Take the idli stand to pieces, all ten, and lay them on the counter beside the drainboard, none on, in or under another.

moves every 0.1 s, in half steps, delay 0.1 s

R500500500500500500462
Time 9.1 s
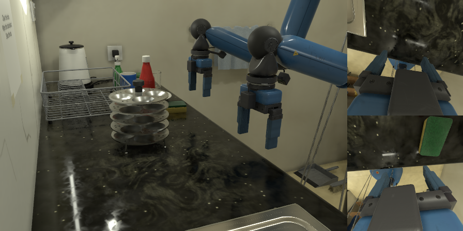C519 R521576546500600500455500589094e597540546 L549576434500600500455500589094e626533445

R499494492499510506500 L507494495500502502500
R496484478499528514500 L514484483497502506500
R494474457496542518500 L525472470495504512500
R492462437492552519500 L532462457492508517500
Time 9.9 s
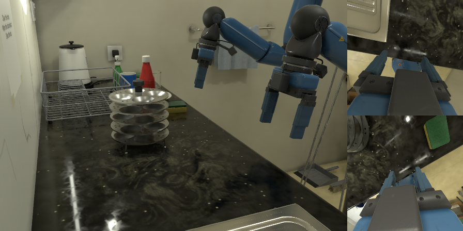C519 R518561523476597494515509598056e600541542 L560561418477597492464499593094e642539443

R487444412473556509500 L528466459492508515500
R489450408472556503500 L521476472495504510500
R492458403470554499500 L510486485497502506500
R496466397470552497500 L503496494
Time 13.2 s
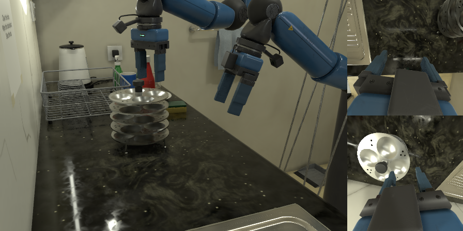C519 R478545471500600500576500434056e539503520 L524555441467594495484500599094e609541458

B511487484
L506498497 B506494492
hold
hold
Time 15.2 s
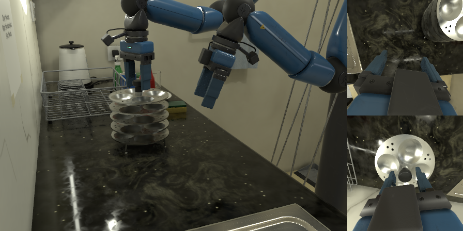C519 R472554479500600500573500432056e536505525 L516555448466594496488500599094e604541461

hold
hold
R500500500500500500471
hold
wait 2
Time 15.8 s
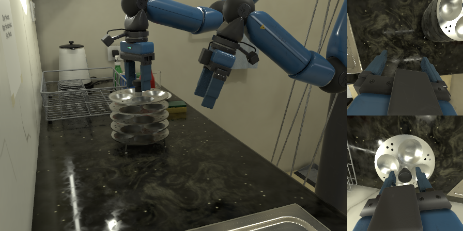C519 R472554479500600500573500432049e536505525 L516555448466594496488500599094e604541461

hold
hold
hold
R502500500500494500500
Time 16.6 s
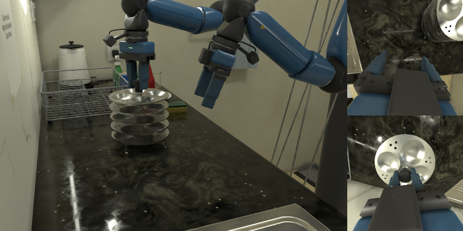C519 R472554479500600500588500452032e536505525 L516555448466594496488500599094e604541461

R502504502500400500500
R500502502500392500500
R500502500500390500500
R500502500500390500500
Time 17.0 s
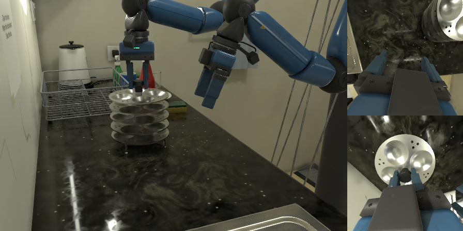C519 R472554479500600500596500529032e536505525 L517555448466594496488500599094e604541461

R500502500500392500500
R498502500500392500500
R498502500500392500500
R498500500500392500500
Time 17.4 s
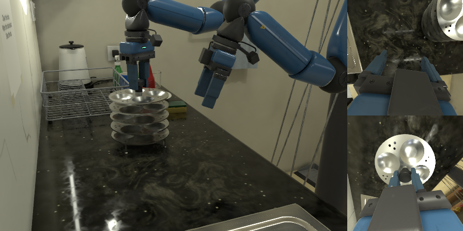C519 R472554479500600500544500590032e536505526 L517555448466594496488500599094e604541461

R498500500500392500500
R498500500500390500500
R498500498500392500500
R498500498500392500500
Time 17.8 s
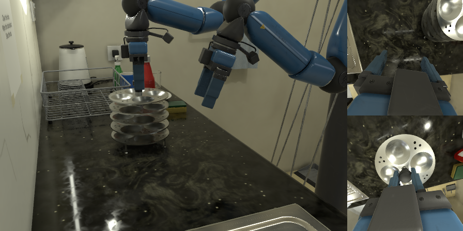C519 R472554479500600500463500593032e536505526 L517555448466594496488500599094e604541461

R500500498500392500500
R500498498500392500500
R500498498500390500500
R500498498500390500500
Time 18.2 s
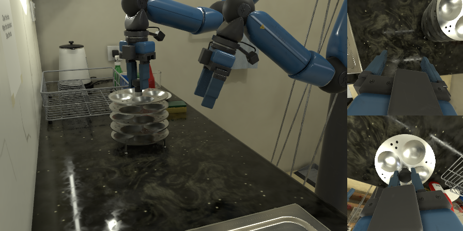C519 R472554479500600500411500545032e536505526 L516555448466594496488500599094e604541461

R500498498500392500500
R500498498500392500500
R500500498498392500500
R500500498498392500500
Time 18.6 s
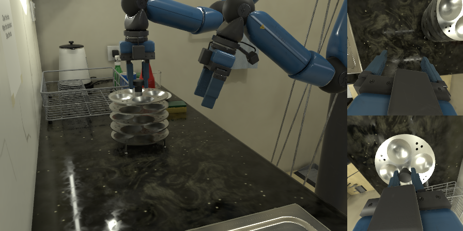C519 R472554479500600500410500455032e536505526 L516555448466594496488500599094e604541461

R502498498500392500500
R502498498500392500500
R502498498500392500500
R504498498500392500500
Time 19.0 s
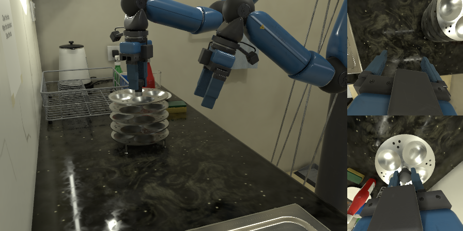C519 R471554479500600500472500404032e536505525 L516555448466594496488500599094e604541461

R504498500500396500500
R502498500500412500500
R502498500500432500500
R500498500500462500500
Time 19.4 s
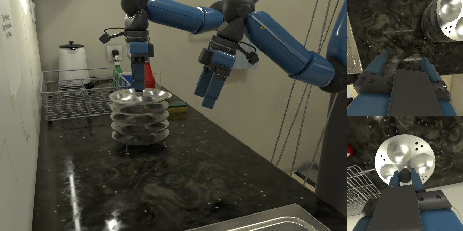C519 R472554479500600500538500407032e536505525 L516555448466594496488500599094e604541461

hold
hold
R500498502500500500515
R500498502500500500512
hold
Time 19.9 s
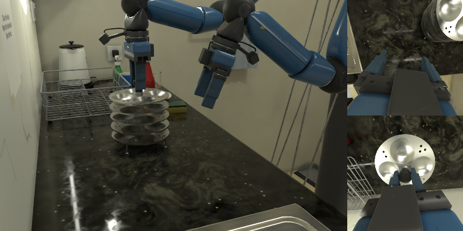C519 R472554479500600500543500410032e536505525 L516555448466594496488500599094e604541461

hold
R502500500500504500500
R502500500500526500500
R502500500500554500500
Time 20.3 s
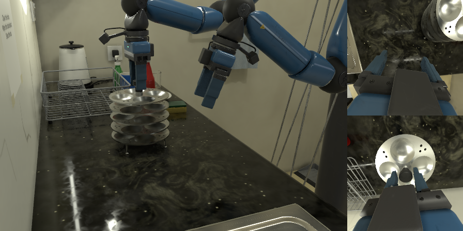C519 R472554479500600500535500406044e536505525 L516555448466594496488500599094e604541461

R502500500500580500500
R502500500500600500500
R500500500500608500500
R500498500500608500500
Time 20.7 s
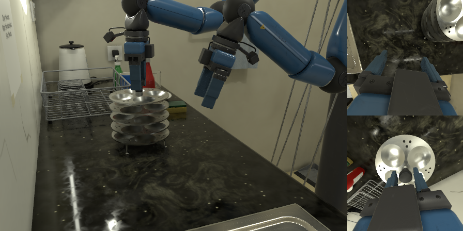C519 R472554479500600500465500406044e536505526 L516555448466594496488500599094e604541461

R500498500500608500500
R502500500500610500500
R502500500500610500500
R500498500500608500500
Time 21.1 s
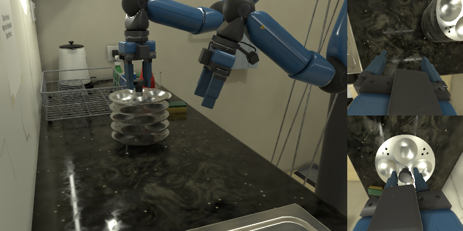C519 R472554479500600500407500463044e536505526 L516555448466594496488500599094e604541461

R500498500500608500500
R500498500500610500500
R500498500500610500500
R498498500500608500500
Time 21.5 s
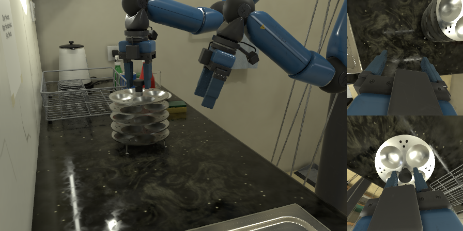C519 R472554479500600500410500544044e536505526 L516555448466594496488500599094e604541461

R500500500500608500500
R500500500500608500500
R502498500500608500500
R502498500500608500500
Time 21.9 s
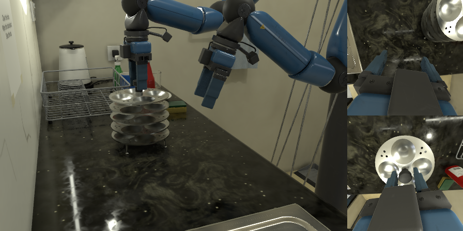C519 R472553479500600500472500596044e536505525 L516555448466594496488500599094e604541461

R502500500500610500500
R500498500500610500500
R500498500498608500500
R500500502498608500500
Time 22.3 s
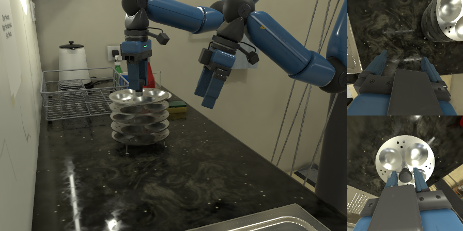C519 R472553479500600500552500585044e536505525 L516555448466594496488500599094e604541461

R500500502500610500500
R500498500500608500500
R500498498500608500500
R500500500500608500500
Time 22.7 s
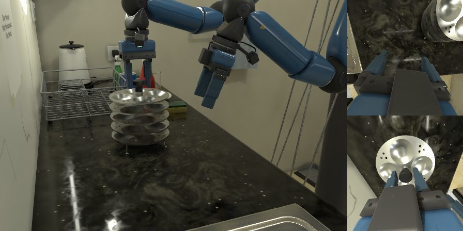C519 R472553479500600500598500519044e536505525 L516555448466594496488500599094e604541461

R500500500500608500500
R502500502500606500500
R502500500500590500500
R500500500500568500500
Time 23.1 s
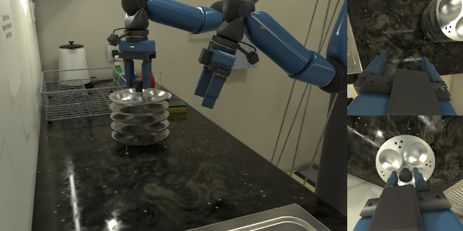C519 R472554479500600500583500445044e536505526 L516555448466594496488500599094e604541461

R500498500500536500500
hold
R500500500500502500500
hold
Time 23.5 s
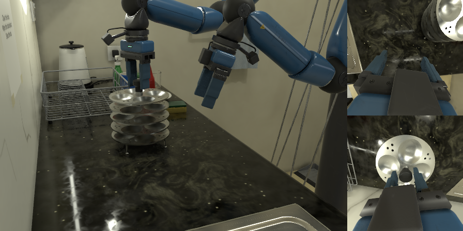C519 R472554479500600500573500432044e536505526 L516555448466594496488500599094e604541461

hold
R502498500500498500483
hold
hold
R500500500
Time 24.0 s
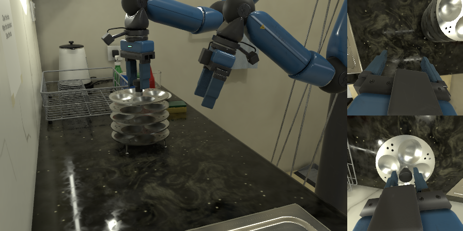C519 R472553479500600500574500432036e536505526 L516555448466594496488500599094e604541461

hold
hold
R498500502500496500493
R500500500500474500504
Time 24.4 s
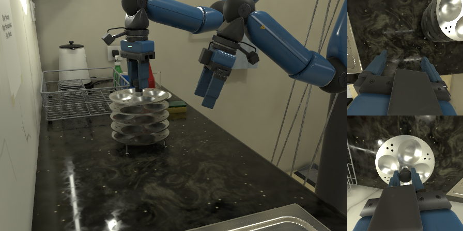C519 R472553479500600500574500433032e536505525 L517555448466594496488500599094e604541461

R500500500500448500500
R498500500500420500500
R498502500500400500500
R500502500500392502500
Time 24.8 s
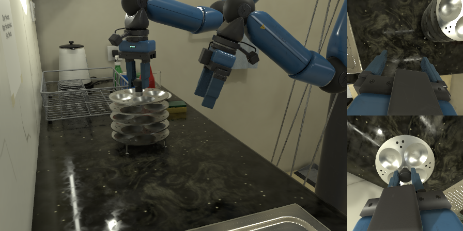C519 R472553479500600500599500484032e536505525 L517555448466594496488500599094e604541461

R500502500500392502500
R498502500500390500500
R498502500500390500500
R500502500500392500500
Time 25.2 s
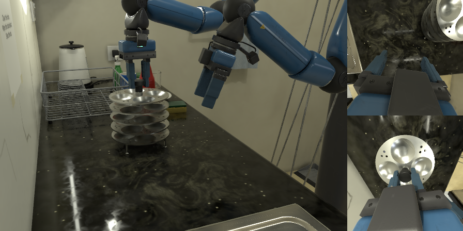C519 R472553479500600500578500562032e536505525 L517555448466594496488500599094e604541461

R500502500500392500500
R500502500500390500500
R500502500500390500500
R500502500500392500500
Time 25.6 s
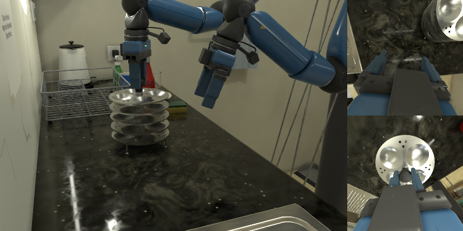C519 R472553479500600500506500600032e536505525 L516555448466594496488500599094e604541461

R500502500500392500500
R500502500500390500500
R500502500500390500500
R500502500500392500500
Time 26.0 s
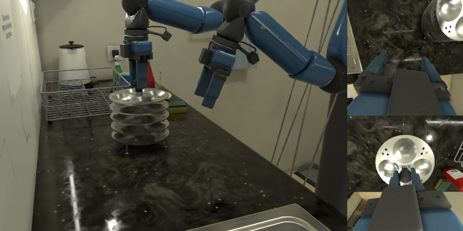C519 R472553479500600500430500572032e536505525 L517555448466594496488500599094e604541461

R500502500500392500500
R502502500500390500500
R500502500500392500500
R500502500500392500500
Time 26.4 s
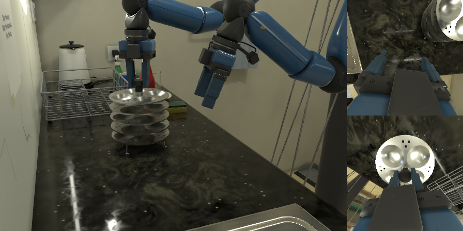C519 R472553479500600500400500497032e536505525 L516555448466594496488500599094e604541461

R500502502500390500500
R500502502500390500500
R500502500500392500500
R500502500500392500500
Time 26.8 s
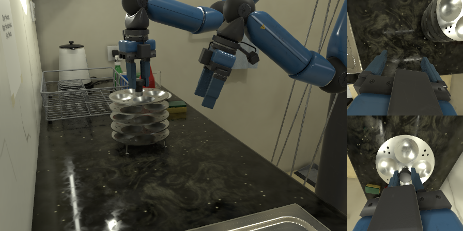C519 R472553479500600500435500424032e536505525 L517555448466594496488500599094e604541461

R500502502500390500500
R500502502500390500500
R500502502500394500500
R500504502500412500500
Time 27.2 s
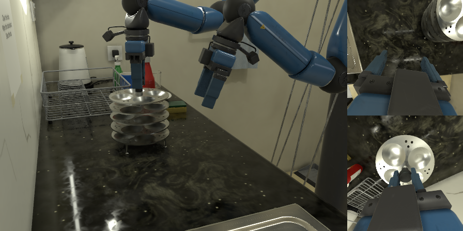C519 R472553479500600500512500401032e536505526 L517555448466594496488500599094e604541461

R500504502500432500500
R500504502500462500500
hold
hold
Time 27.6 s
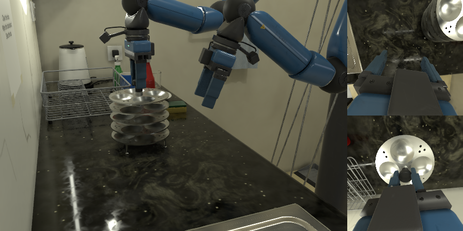C519 R472553479500600500543500410032e536505526 L517555448466594496488500599094e604541461

R500500500500500500500
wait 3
R500500500500500500514
R500500500500500500512
hold
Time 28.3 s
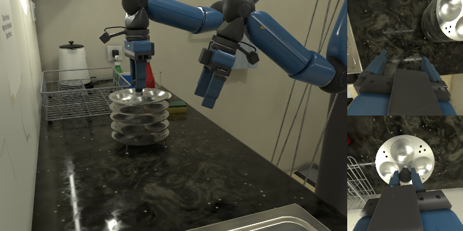C519 R472553479500600500543500410033e536505525 L516555448466594496488500599094e604541461

hold
R500500500500502500500
R500500500500524500500
R500500500500550500500
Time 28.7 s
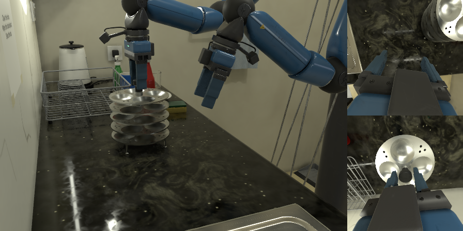C519 R472553479500600500540500408044e536505525 L516555448466594496488500599094e604541461

R500500502500574500500
R500500502500596500500
R500500502500606500500
R500500502500608500500
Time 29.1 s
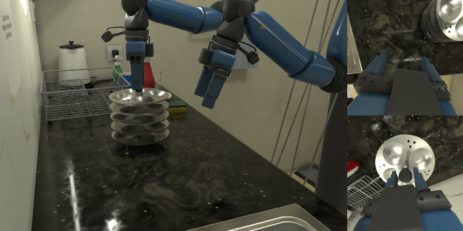C519 R472553479500600500479500402044e536505526 L516555448466594496488500599094e604541461

R500500500500610500500
R500498500500610500500
R500498500500608500500
R500498500500608500500
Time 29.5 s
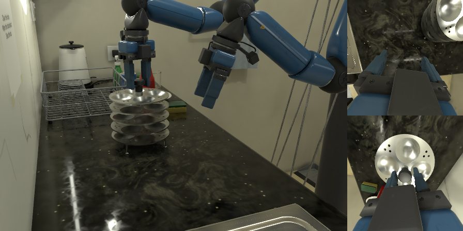C519 R472553479500600500414500450044e536505526 L516555448466594496488500599094e604541461

R500498500500608500500
R502498500500608498500
R502500500500610498500
R500500500500610500500
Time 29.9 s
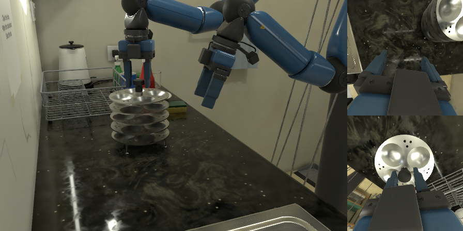C519 R472553479500600500405501530044e536505526 L516555448466594496488500599094e604541461

R498500500500608500500
R500500500500608500500
R500498500500608500500
R502498500500610500500
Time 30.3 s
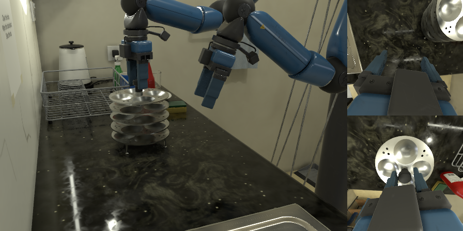C519 R471553479500600500458500591044e536505525 L516555448466594496488500599094e604541461

R502498500500608500500
R502500500500608500500
R500500500500610500500
R500500500500610500500
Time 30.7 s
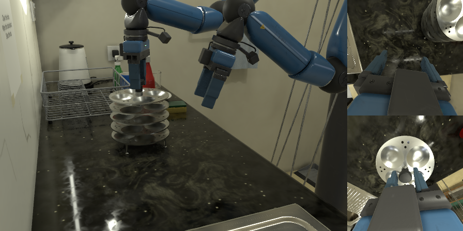C519 R472553479500600500539500592044e536505525 L516555448466594496488500599094e604541461

R500500500500608500500
R502500500500608500500
R502500500500608500500
R500498500500608500500
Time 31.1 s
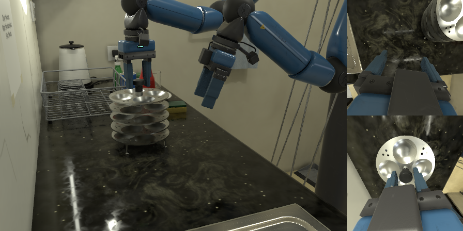C519 R472553479500600500594500533044e536505525 L516555448466594496488500599094e604541461

R500498500500608500500
R500498500500608500500
R498500500500594500500
R498500500500574500500
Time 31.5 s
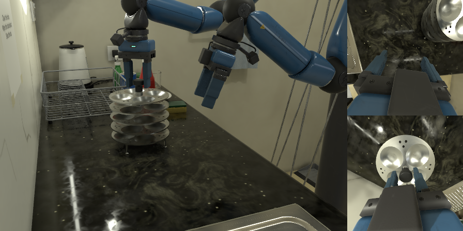C519 R472553479500600500589500454044e536505525 L516555448466594496488500599094e604541461

R500500500500542500500
R502500500500514500500
hold
hold
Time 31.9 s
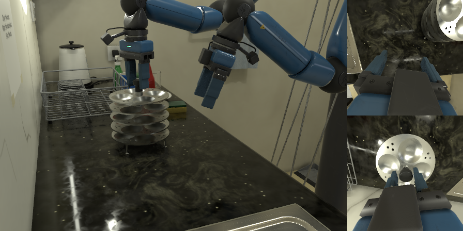C519 R472553479500600500573500432044e536505525 L516555448466594496488500599094e604541461

R500498500500500500483
hold
hold
hold
hold
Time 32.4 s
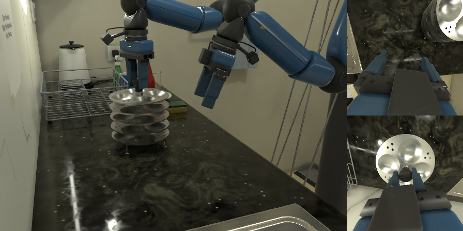C519 R472553479500600500573500432033e536504525 L516555448466594496488500599094e604541461

hold
hold
R500500502500478500493
R500502502500452500504
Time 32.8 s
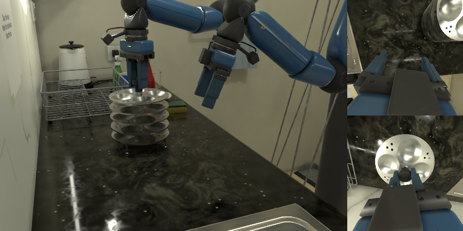C519 R472553479500600500578500437032e536504525 L517555448466594496488500599094e604541461

R498502502500424502500
R498502502500402502500
R498502502500392500500
R498502502500390500500
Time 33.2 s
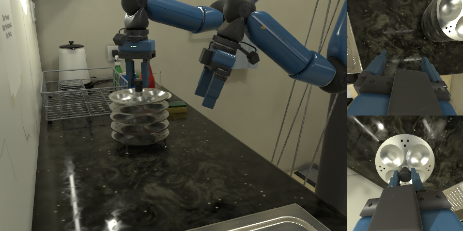C519 R472553479500600500600500500032e536504525 L517555448466594496488500599094e604541461

R498502502500390502500
R498500500500390502500
R498500502500390502500
R498500502500390500500
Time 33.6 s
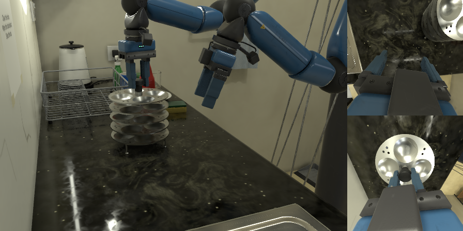C519 R472553479500600500567500574032e536505525 L517555448466594496488500599094e604541461

R498500502500390500500
R498502500500390502500
R498502500500390502500
R498502500500390500500
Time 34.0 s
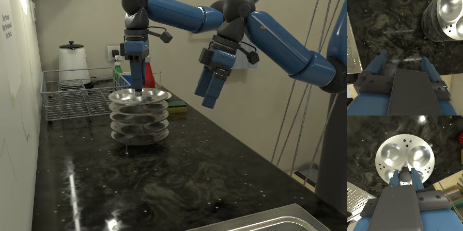C519 R472553479500600500490500600032e536505525 L517555448466594496488500599094e604541461

R498502500500390500500
R498502500500390500500
R498502500500390500500
R498502498500390500500
